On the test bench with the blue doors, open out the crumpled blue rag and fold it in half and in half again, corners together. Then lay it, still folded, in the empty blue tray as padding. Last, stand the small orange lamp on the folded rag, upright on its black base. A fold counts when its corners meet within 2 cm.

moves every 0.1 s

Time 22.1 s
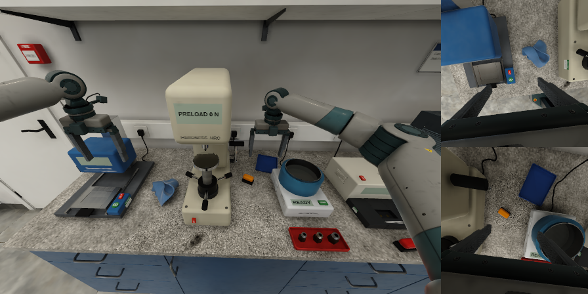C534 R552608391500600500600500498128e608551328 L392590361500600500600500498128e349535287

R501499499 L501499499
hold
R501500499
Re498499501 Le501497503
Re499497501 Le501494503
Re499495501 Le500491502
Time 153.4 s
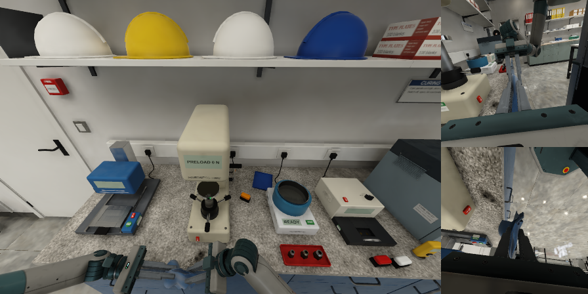C534 R470674297430571502498500400020e578662248 L460667297598517498498500400011e345600257

R502500499500500499540
R502500499500500499540
R501500499500500500533
hold
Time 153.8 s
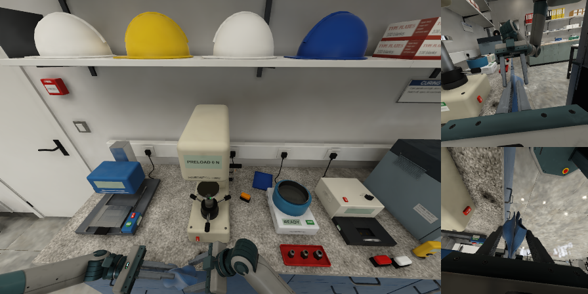C534 R470675297430572502498500400065e578662249 L459667297599517498498500400011e345600256

R498497499
R496494499
R492491499500500499500
R489489500
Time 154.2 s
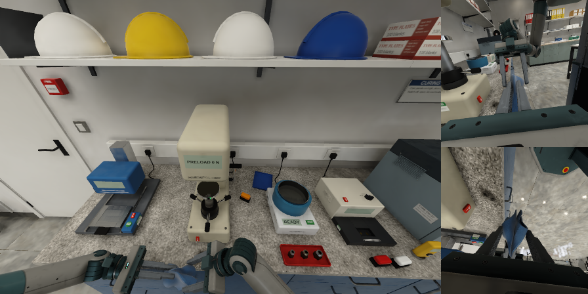C534 R468673297431572501498500400065e577662249 L459667297599517498498500400011e344600256

R487489500
R486491500
R488493499
hold
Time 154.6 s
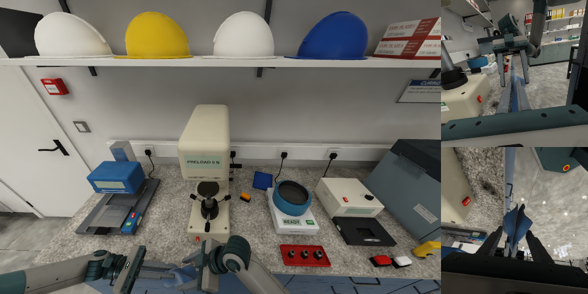C534 R464671297431572501498500400065e572662252 L459667297599517498498500400011e345600256

R497497499
hold
R500499499
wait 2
R501499499500500500496
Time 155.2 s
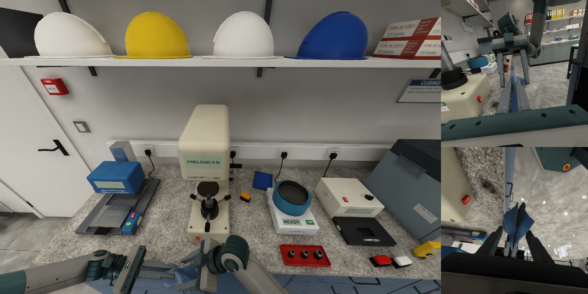C534 R463670297431572501498500400065e570662252 L459667297599517498498500400011e345600256

hold
R501499499500500500496
hold
R501499499500500500496
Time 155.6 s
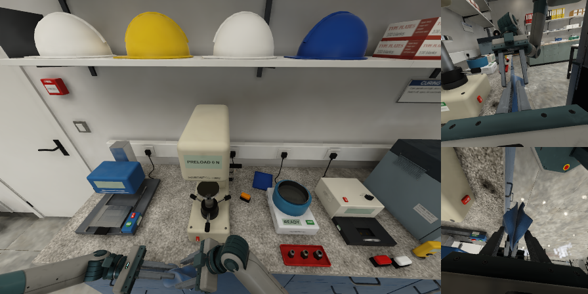C534 R463670297431572501498500400057e570662252 L459667297599517498498500400011e345600256

hold
R501499499500500500496
hold
R501499499501500500496
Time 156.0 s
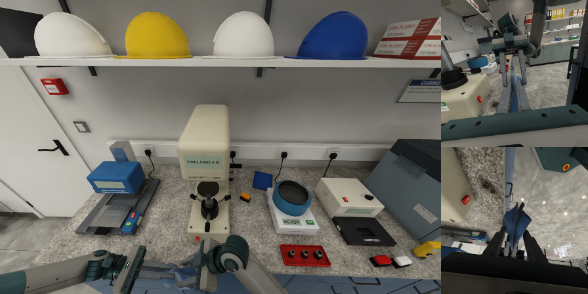C534 R463670297431572501498500400049e570662252 L459667297599517498498500400011e345600256

hold
R501499499500500500496
hold
R501500499500500500496
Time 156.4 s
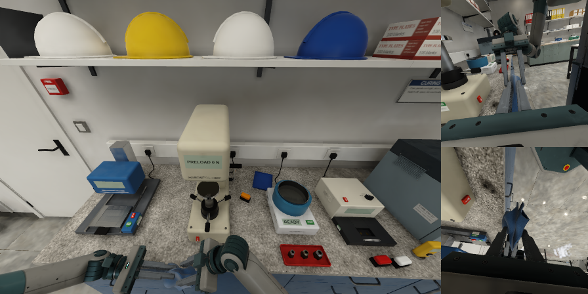C534 R463670297431573502498500400041e570662252 L459667297599517498498500400011e345600256

hold
R501499499500500500496
hold
R501499499500500500496
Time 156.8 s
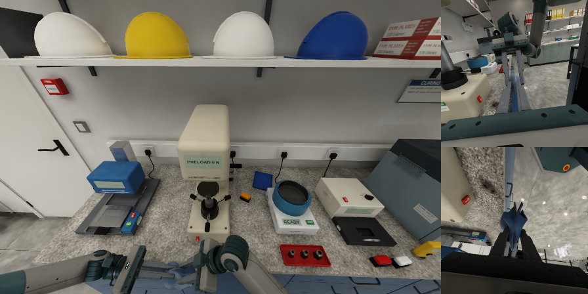C534 R463670297431573501498500400033e570662252 L459667297599517498498500400011e345600256

hold
R501499499500500501496
hold
R501499499500500500496
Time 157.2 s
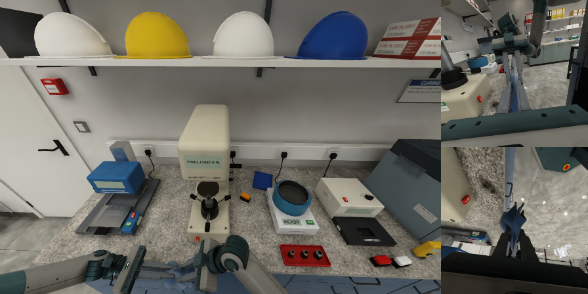C534 R463670297431572501498500400025e570662252 L459667297599517498498500400011e345600256

hold
R501500498501500500496
hold
R501499498500500500496
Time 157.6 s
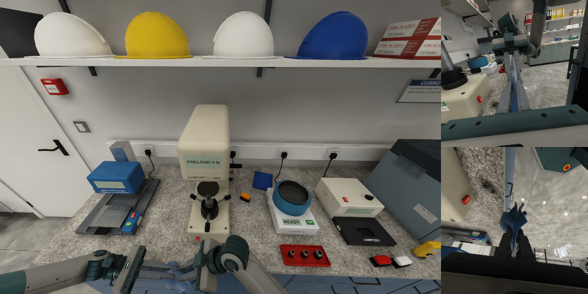C534 R463670297431572502498500400018e570662252 L459667297599517498498500400011e345600256

R501499499
R501499499500500500496
hold
R501499499500500500497
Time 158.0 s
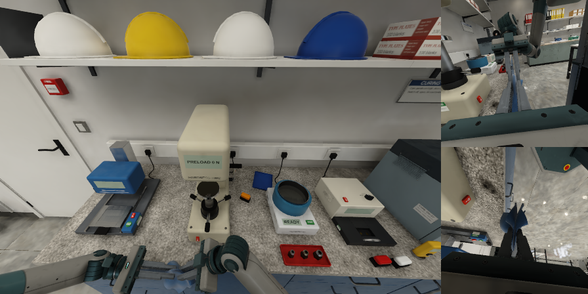C534 R463670297431573502497500400012e570662252 L459667297599517497497500400011e345600256

hold
R501499498500500500497
R501499498500500500506
R501499498500500500506
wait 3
L501500500500500501540
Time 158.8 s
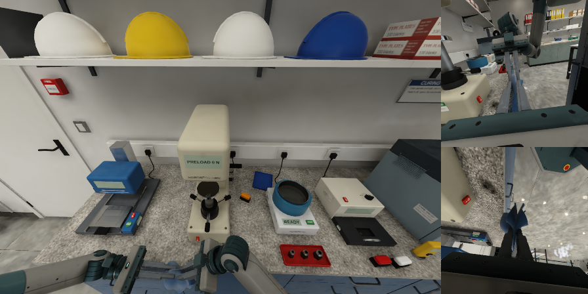C534 R463670297431573502497500400011e570662252 L459667297599517497497500400011e345600257

L501500500500500501540
L501499500500500500540
L501499499500500500520
hold
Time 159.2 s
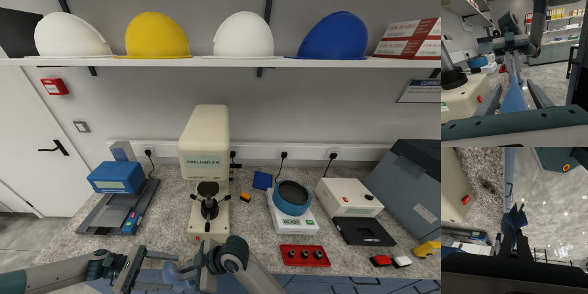C534 R463670297431573502497500400011e570662252 L459667298598517497497499400070e345600257

hold
hold
hold
L500499498
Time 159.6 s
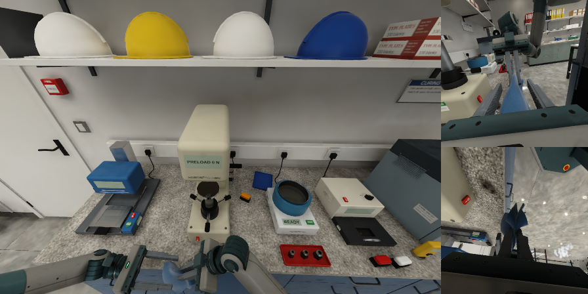C534 R463670297431573502497500400011e570662252 L459667298598517497497499400070e345600257

L486496499e496495492
L468493500e492489482
L451490500e489485474
R500500499500500501500 L444489500e489484472
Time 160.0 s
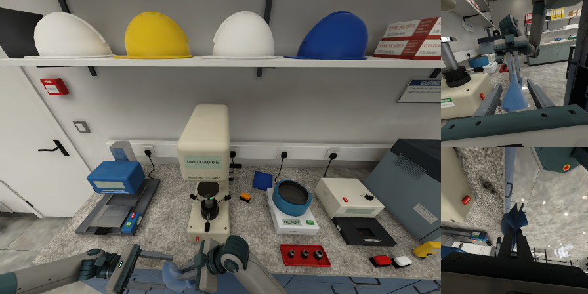C534 R463670297431573502497500400011e570662252 L454666298598517497497499400070e343598252

R498500499500500506500 L448490499494499499500e491487476
R497500499501500513500 L457492499485499499500e495493482
R496499499501499519500 L470494499474498498500e499502487
R496498499501500523500 L479495499465497498500e503510489
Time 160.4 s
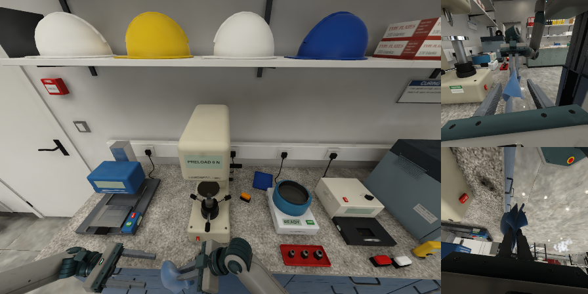C534 R463670297424565502498500400011e574662248 L437663298599516496499487401070e341594246

R496498500501500524500 L486497499460497498500e505516488
R496497500501500525500 L489497499458497498500e507519488
R496498500501500525500 L490498499458496497500e508521487
R497497500501500525500 L490498499457496497500e509521486
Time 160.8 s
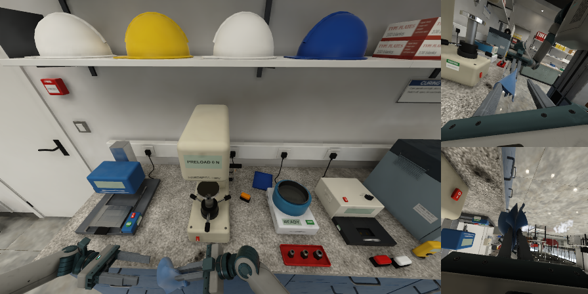C534 R460670297410544501499500400011e581662240 L432663298599512494501446416070e342599242

R498497500501501524500 L491498499457496497500e509522486
R498497500501501524500 L491498499457496498500e510522485
R498498500500501524500 L492498499457497498500e511523484
R498497500500500523500 L491498499457497498500e511522484
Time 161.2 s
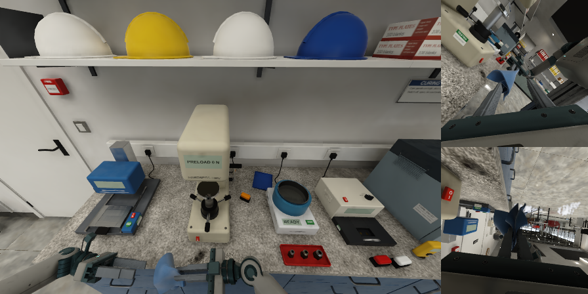C534 R459669297403522501499500400011e584661235 L429662298600507494502417445070e345605237

R499497501500501518500 L491499500457496497500e512522484
R500497501501501511500 L491499500458496497500e512521484
R501498500 L494498500468497498500e510516487
L497499499480499499500
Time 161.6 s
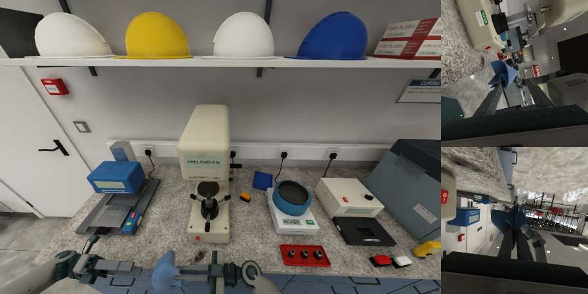C534 R459669298400504502498500400011e582662232 L426662298600501497501400492070e348612232

hold
hold
hold
hold
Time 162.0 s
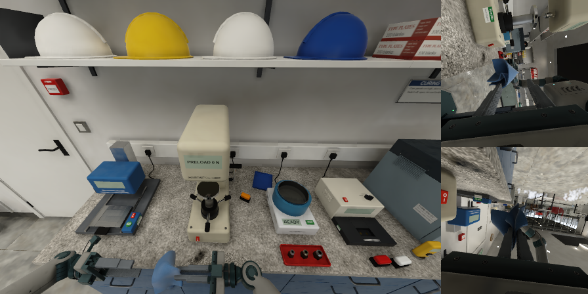C534 R459669298400503502498500400011e582662232 L425662298600500497500400500070e349613232

hold
hold
hold
hold
R501486498 L504488498500499494495e505509494
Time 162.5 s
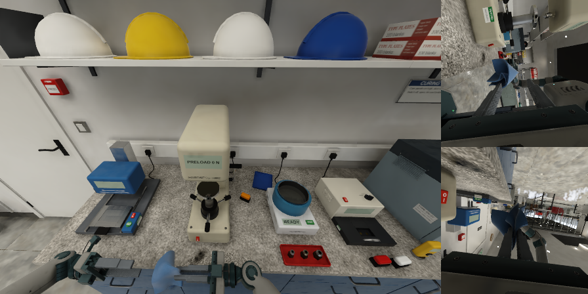C534 R459669297400503502498500400011e582662232 L425662298600500497500400500070e349613232

R501473498 L506477497500499489500e511517488
R501461497 L508469496500499484495e518525484
R501456496e510497511 L509465495500500482495e522529483
R501455496 L509464495500500481500e525531483
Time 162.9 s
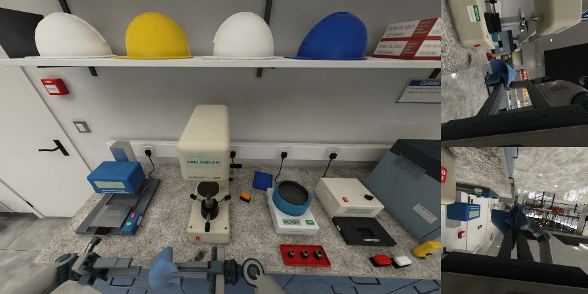C534 R459658297400504502498500400011e584662233 L428653298599484498484401500060e353619228

R501455496 L509464496500500481500e526532483
R501455497 L508464496500500481500e528532483
R501455496 L507465496499500481500e531532483
R501455496 L507464495499500481500e533532484
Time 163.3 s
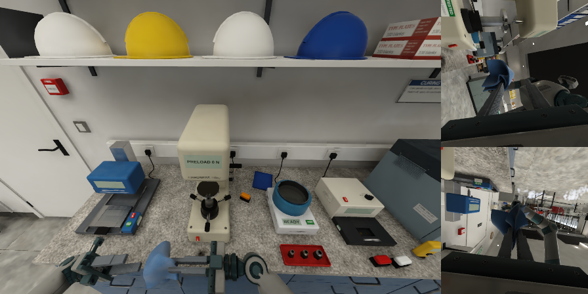C534 R459646296400504502498500400011e586661237 L430643297594467498467406500060e361628222

R501455496500499501500 L507464495500500481500e536532484
R501455497 L507465495500500481500e538531485
R501457497 L506467496500499482500e538529486
R500468498500500501500 L505476496500500486500e528521490
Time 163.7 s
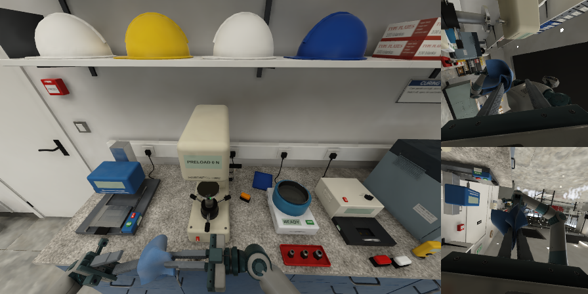C534 R459631295400503502498500400011e584661241 L432632296585447498447415501060e372638217

R501481498 L503485497e517513494
hold
hold
hold
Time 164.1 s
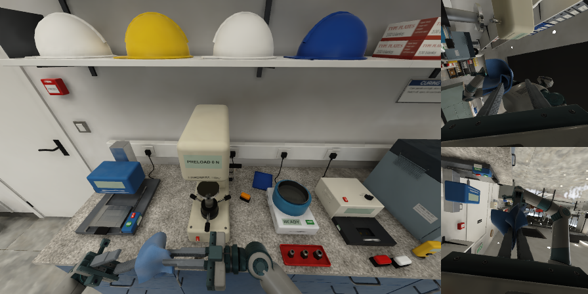C534 R459627295400503502498500400011e583661242 L432629295582443498443418501060e377641216

hold
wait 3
L507495498
L513490498e509505494
L518486497499500500500e517510492
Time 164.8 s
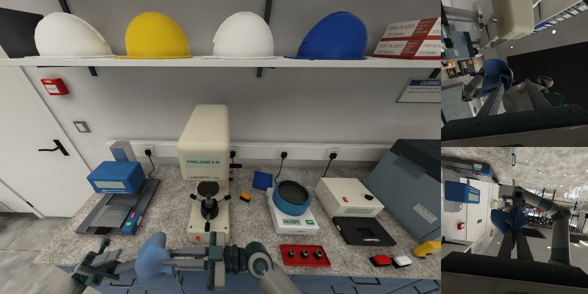C534 R459627295400503502498500400011e583661242 L433628295582443498443418501060e377641215

L520485497
L519486497
L518487498
L516488498e509505497
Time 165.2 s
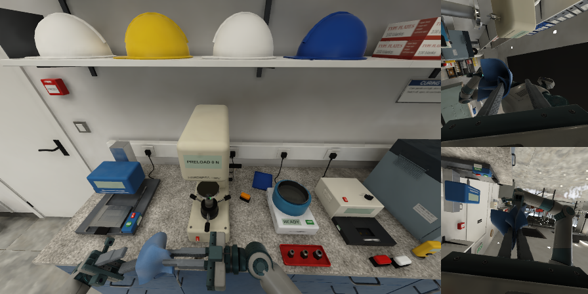C534 R459627295400503502498500400011e583661242 L439624295582443499443418502060e381644213

R500499499 L516489499e513508497
L516488498e516510497
R501499499500500499500 L515489498e516510497
R503499498500500495500 L512492498e512507498
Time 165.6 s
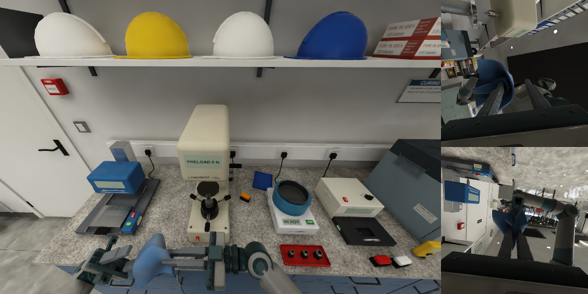C534 R459627295400503502498500400011e583662242 L443621295582443499443418501060e386646212

R505500498500500491500 Le508504499
R506500498499500487500
R506501499499500485500 L502498499
R507500499499500484500
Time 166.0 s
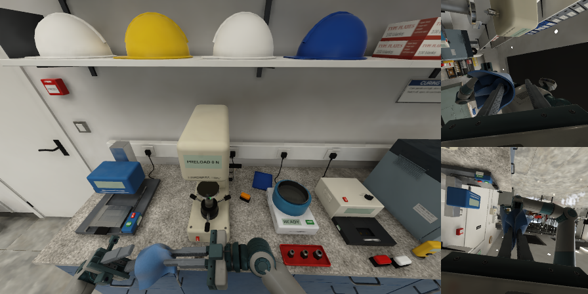C534 R460627295401512502498500400011e582661246 L445620295582443499443418502060e387647211

R507500499500500484500
R508500499500500484500
R509500500500500484500
R510500500500500484500 L501499499
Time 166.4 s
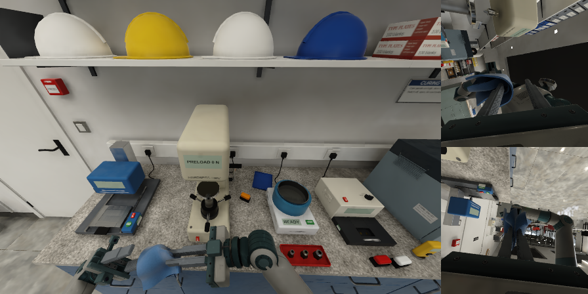C534 R462628295404529502498500400011e580660255 L445619295582443499443418501060e388647211

R510500500500500485500e483496529
R507500499500500489500e484498519
hold
hold
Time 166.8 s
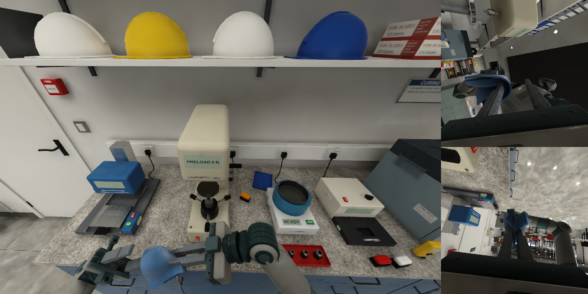C534 R464628295410543502498500400011e575659262 L445619294582442499442418501060e388647211

hold
hold
hold
hold
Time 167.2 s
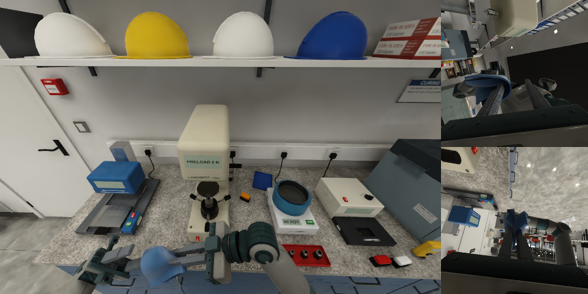C534 R464628295410544502498500400011e575659262 L445619295582442499443418501060e387647211

hold
hold
hold
L505504499
L508508499
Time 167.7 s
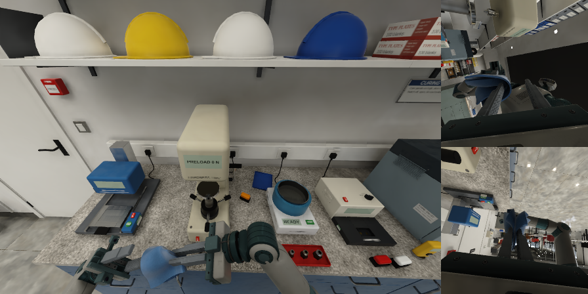C534 R464628295410544502498500400011e575659262 L445620295582443499443418501060e388647211

L508508499
hold
hold
hold
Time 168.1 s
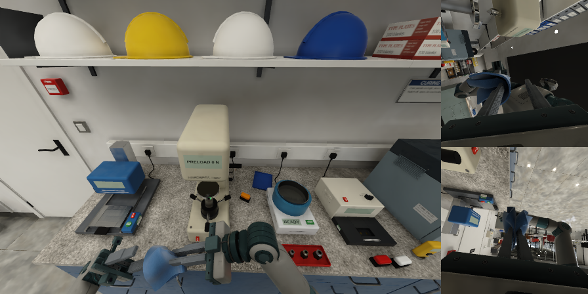C534 R464628295410544502498500400011e575659262 L447622295582442499442418502060e389648211

hold
L503502498500500500474
L504504498
L506506498
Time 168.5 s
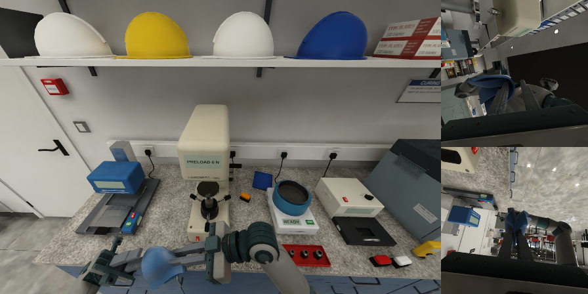C534 R464628295410544502498500400011e575659262 L447622294582442499442418502034e390648211

L506507498
hold
hold
hold
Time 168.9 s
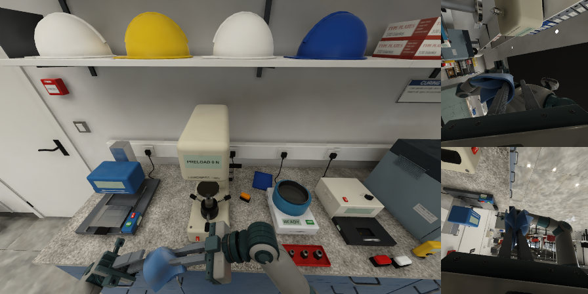C534 R464628295410544502498500400011e575659262 L448624294582442499442418502034e391649211

hold
hold
L502499499501500500495
hold
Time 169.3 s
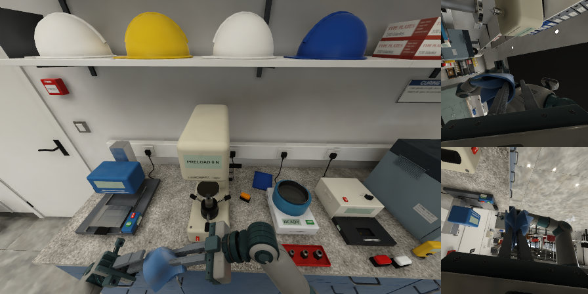C534 R464628295410544502498500400011e575659262 L448624294582442499442418501029e391649211

L501499499500500500495
hold
L501499499500500500495
hold
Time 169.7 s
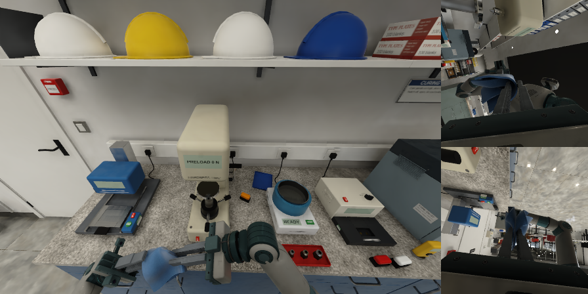C534 R464628295410544502498500400011e575659262 L448624294582442499442418501019e391649211

L501499499500500500495
hold
L501499499500500500496
hold
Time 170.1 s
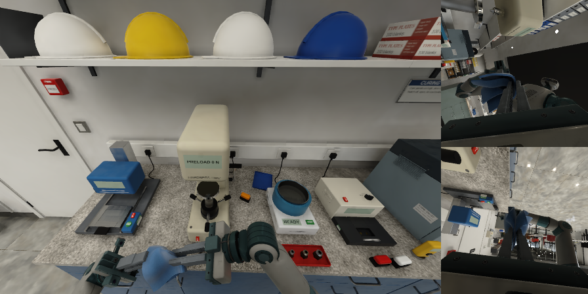C534 R464628295410544502498500400011e575659262 L448624294582442499442418501010e391649212

L501499499500500500497
hold
L501500499500500501497
hold
